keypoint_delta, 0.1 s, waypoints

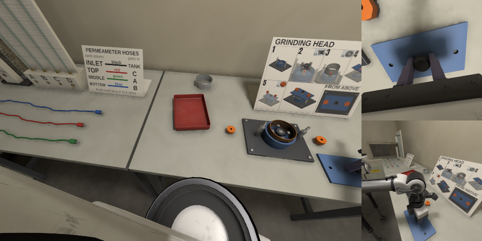R 593 465 161, 0 100 0, 99 0 -15, 32. Base. Camera 490, 0 78 62, 100 0 0

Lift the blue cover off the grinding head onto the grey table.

R500499500482501502517501498 B500500500
